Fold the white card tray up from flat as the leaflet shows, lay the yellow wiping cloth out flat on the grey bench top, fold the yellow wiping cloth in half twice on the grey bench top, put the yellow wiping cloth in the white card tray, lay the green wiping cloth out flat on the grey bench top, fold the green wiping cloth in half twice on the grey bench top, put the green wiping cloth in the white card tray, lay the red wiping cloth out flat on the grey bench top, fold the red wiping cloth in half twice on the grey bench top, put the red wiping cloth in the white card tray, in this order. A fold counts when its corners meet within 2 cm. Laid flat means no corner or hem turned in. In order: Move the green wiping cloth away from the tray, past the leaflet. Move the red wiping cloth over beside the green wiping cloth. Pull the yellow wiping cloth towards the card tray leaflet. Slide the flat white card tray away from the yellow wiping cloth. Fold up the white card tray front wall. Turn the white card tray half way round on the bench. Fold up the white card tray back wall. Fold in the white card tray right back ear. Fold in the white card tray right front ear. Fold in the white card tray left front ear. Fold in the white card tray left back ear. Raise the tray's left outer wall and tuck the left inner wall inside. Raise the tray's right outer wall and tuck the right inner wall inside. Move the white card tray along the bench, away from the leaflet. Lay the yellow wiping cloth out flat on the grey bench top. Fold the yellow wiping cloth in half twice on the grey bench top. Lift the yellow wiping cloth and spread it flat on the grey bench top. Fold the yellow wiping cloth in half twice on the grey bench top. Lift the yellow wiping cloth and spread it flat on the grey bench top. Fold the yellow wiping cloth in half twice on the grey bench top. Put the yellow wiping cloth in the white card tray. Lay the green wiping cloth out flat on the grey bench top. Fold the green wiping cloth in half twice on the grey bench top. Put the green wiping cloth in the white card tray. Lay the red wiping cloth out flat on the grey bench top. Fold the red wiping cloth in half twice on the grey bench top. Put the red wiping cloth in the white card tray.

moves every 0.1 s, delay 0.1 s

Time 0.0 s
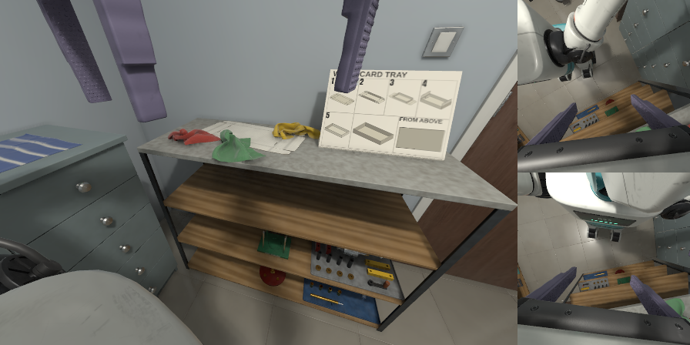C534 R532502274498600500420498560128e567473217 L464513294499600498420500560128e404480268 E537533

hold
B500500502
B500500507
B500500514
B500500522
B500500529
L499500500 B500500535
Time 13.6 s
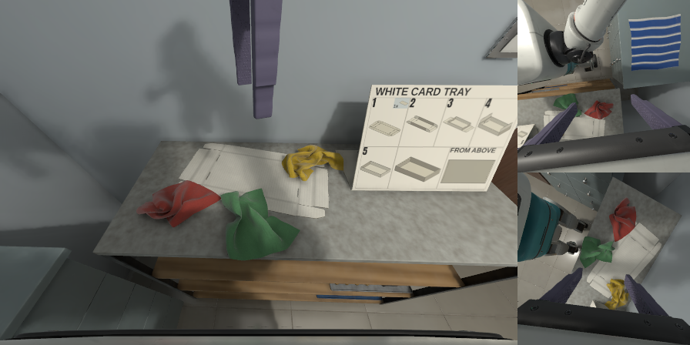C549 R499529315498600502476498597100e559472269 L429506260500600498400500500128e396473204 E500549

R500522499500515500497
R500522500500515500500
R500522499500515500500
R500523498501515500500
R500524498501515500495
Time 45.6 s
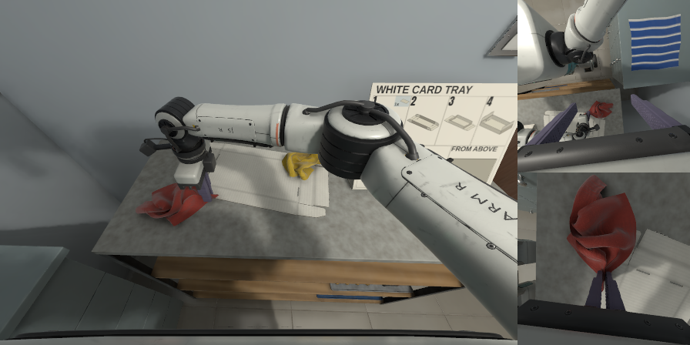C549 R464609321499600503502497600008e534536294 L429505260500600498400500500128e397473204 E500549

hold
R499499501
hold
hold
hold
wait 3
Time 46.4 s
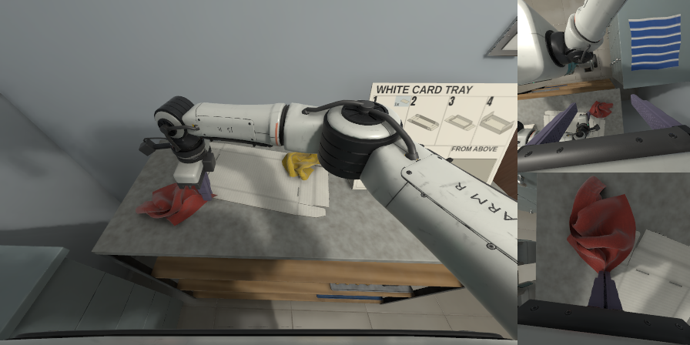C549 R464608321499600503503497600002e534536294 L429505260500600498400500500128e397473204 E500549

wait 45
R500486499
R500471498
R501465497
R502467497
R503467497
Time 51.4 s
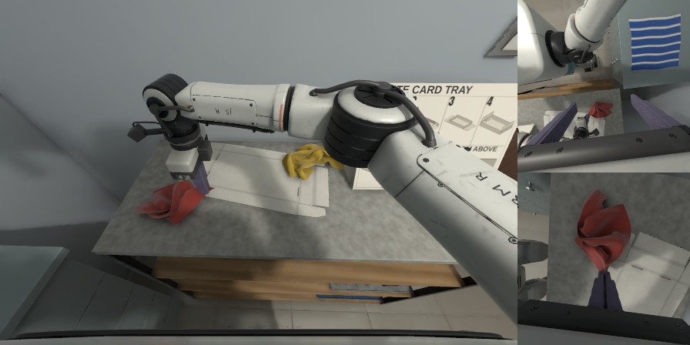C549 R464598321498600503502497600002e535530294 L429505260500600498400500500128e397473204 E500549

R503468496499500499500
R504468496
R506468496
R511469496
R514469496
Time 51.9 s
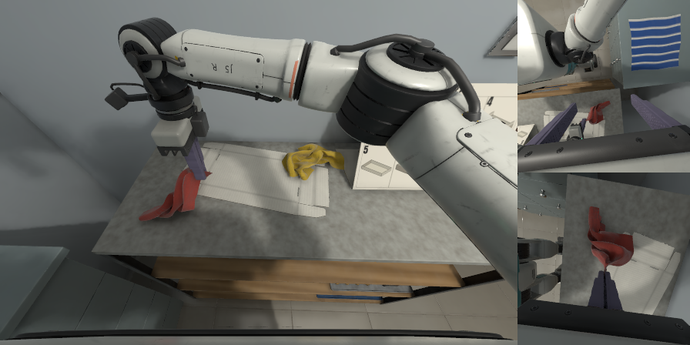C549 R466579319499600503502497600002e537521294 L429505260500600498400500500128e397473204 E500549

R517469495
R520468494
R523469494
R522471494
R514482496
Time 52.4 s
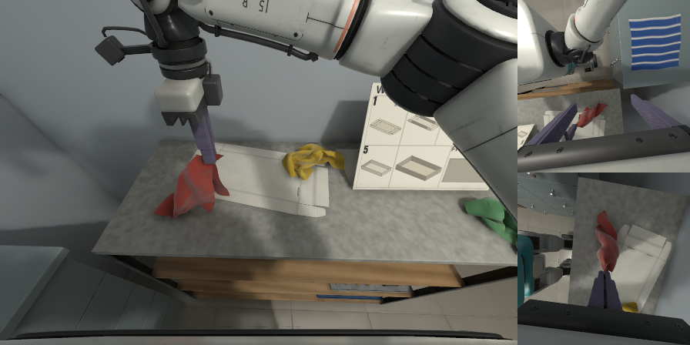C549 R477562316499600503503497600002e547512295 L429505260500600498400500500128e397473204 E500549

hold
hold
hold
R500500500
hold
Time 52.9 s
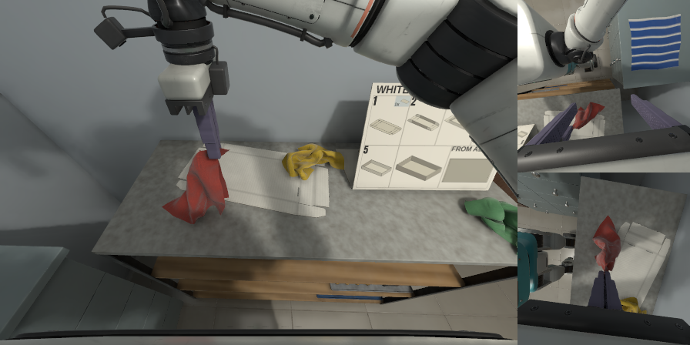C549 R479559315499600502503498600002e550510295 L429505260500600498400500500128e397473204 E500549

hold
R500500500
hold
hold
hold
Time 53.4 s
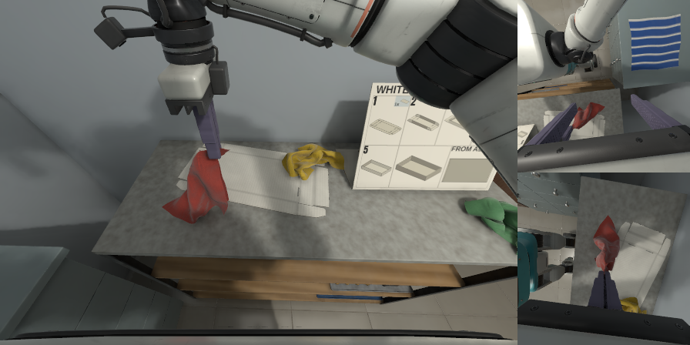C549 R479559315499600502503498600002e550510295 L429505260500600498400500500128e397473204 E500549

hold
hold
hold
hold
hold
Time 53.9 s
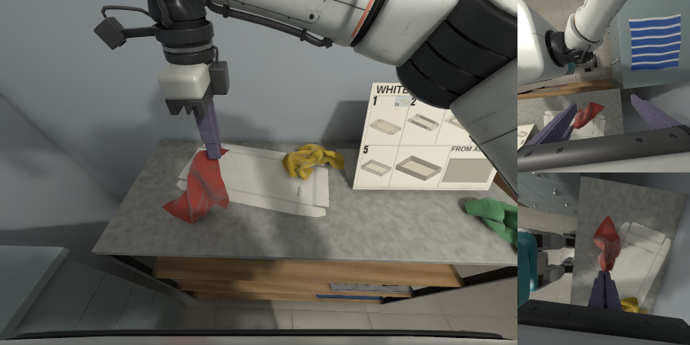C549 R479559315499600502503498600002e550510295 L429505260500600498400500500128e397473204 E500549

hold
hold
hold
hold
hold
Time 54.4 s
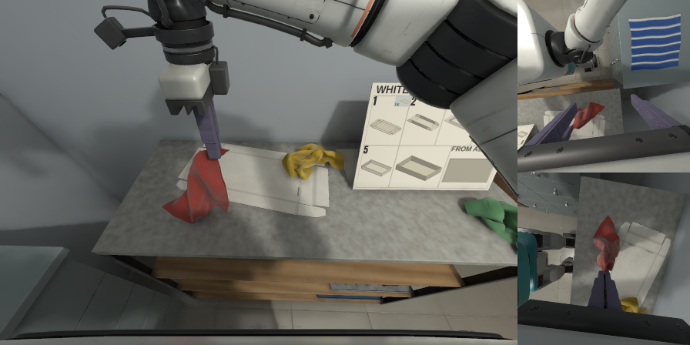C549 R479559315499600502503498600002e550510295 L429505260500600498400500500128e397473204 E500549

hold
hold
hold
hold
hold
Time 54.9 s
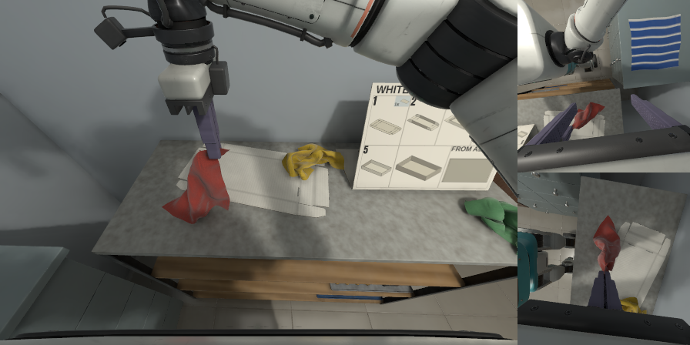C549 R479559315499600502503498600002e550510295 L429505260500600498400500500128e397473204 E500549

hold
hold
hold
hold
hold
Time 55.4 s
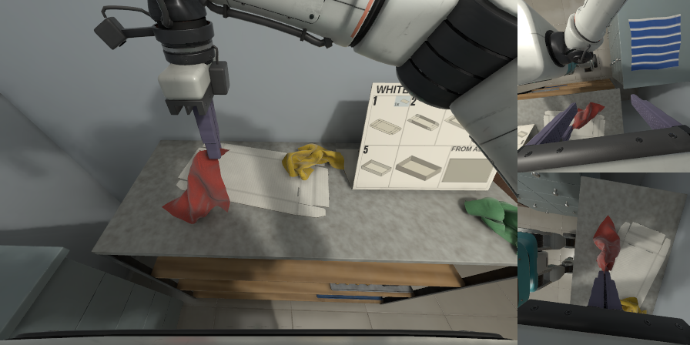C549 R479559315499600502503498600002e550510295 L429505260500600498400500500128e397473204 E500549

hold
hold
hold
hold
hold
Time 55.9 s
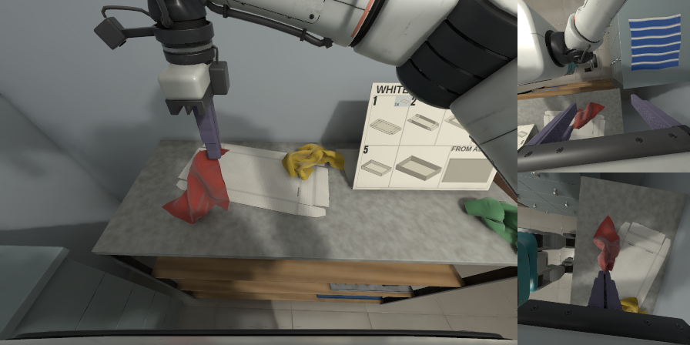C549 R479559315499600502503498600002e550510295 L429505260500600498400500500128e397473204 E500549

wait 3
R504482500500502500500e503486497
R508464501500505500500
R511458500500506500500e505468488
R513461499500506500500e507469486
R515463500500506500500e509471486
